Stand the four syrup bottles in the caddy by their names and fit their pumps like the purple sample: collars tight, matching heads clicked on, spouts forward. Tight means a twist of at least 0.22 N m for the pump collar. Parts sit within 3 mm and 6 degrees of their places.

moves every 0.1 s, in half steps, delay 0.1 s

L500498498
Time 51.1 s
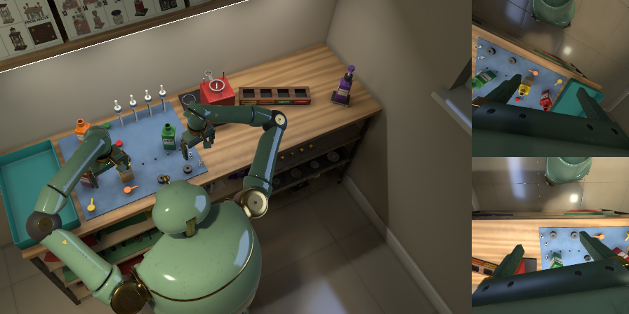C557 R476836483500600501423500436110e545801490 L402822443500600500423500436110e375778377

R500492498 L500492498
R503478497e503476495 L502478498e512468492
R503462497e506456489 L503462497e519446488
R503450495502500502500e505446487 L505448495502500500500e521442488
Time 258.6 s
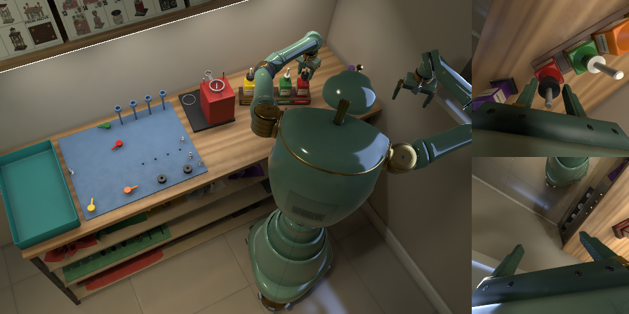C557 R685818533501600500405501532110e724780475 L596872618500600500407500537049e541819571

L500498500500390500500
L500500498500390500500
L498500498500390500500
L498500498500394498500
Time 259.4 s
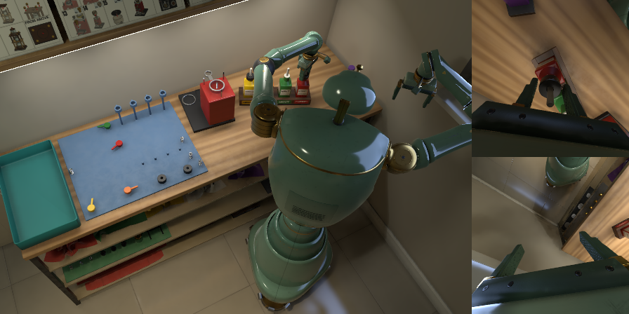C557 R685818533501600500405501532110e724780475 L596872618499600500448500414049e540814572

hold
hold
L500500500500532500482
L500500500500564500500
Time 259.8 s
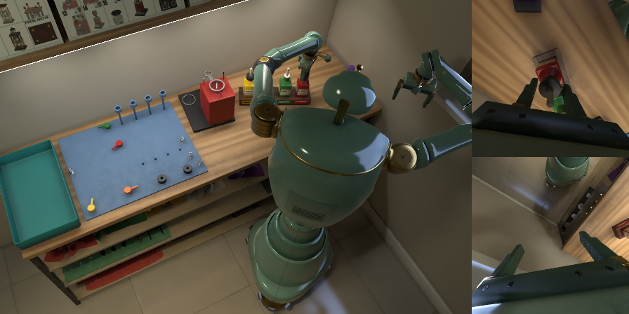C557 R685818533501600500405501532110e724780475 L596872618500600500446500416048e540814572

L498500498500588500500
L498500498500602500500
L498500500500608500492
L500500498500608502500
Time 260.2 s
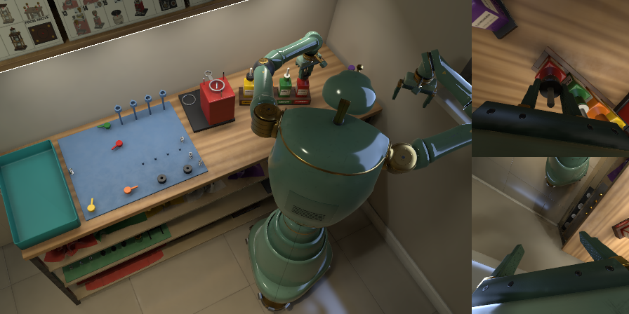C557 R685818533501600500405501532110e724780475 L596872618500600501402500481038e540817571

L500500498500608502500
L498500498500608502500
L498500498500610500500
L498500500500608502500
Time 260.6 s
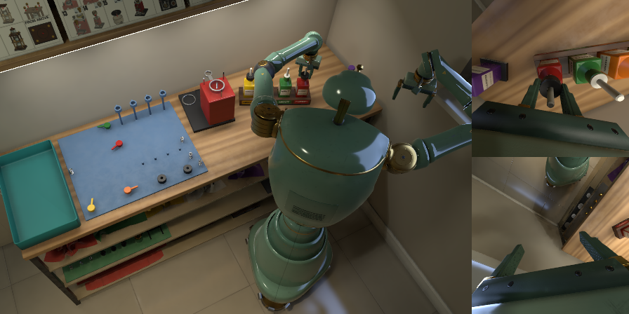C557 R685818533501600500405501532110e724780475 L596872618501600500420500560038e541820571

L498500500500608502500
L498500500500608502500
L498500500502610500500
L498500500502608500500
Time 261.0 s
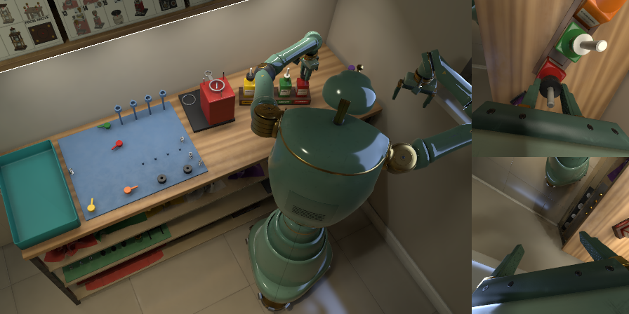C557 R685818533501600500405501532110e724780475 L596872618500600500481500598038e542823570

L498500500500608500500
L500500500500610502500
L500500498502610502500
L498500498500608500500
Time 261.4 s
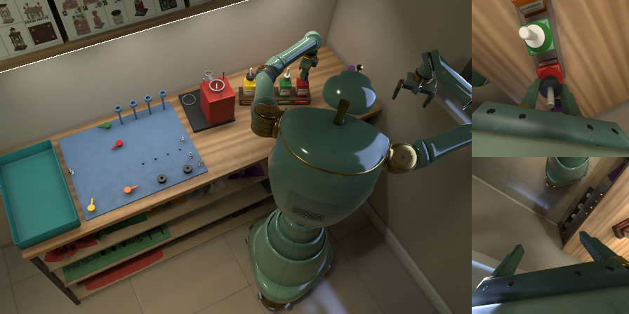C557 R685818533501600500405501532110e724780475 L596872618500600500561500579038e543825570

L498500500500608500500
L498500500500610500500
L498500498500610502500
L498500498500610502500
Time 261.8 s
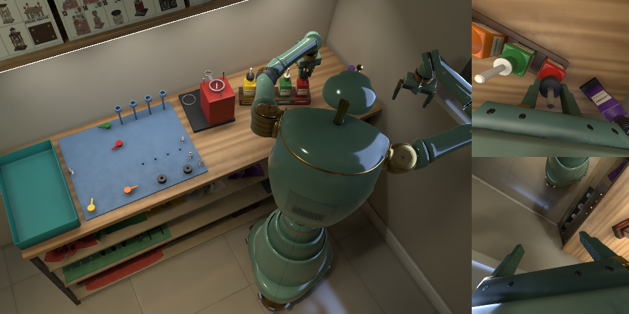C557 R685818533501600500405501532110e724780475 L596872618500600500600500508038e544827569

L498500500500608502500
L498500500500606500500
L498500500500592500500
L498500500502568502514
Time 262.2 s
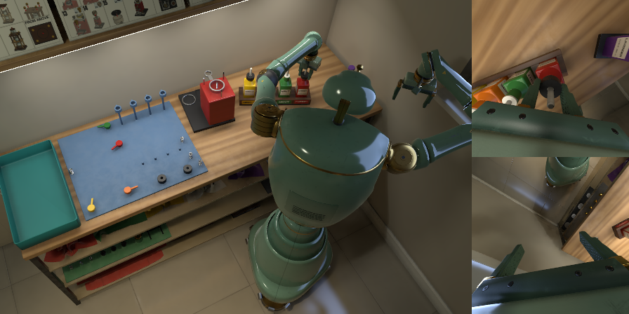C557 R685818533501600500405501532110e724780475 L596872618500600500569500428038e545829568

L498500500500512502511
L500500498500454500500
L500498498500416500500
L500498500500398500500
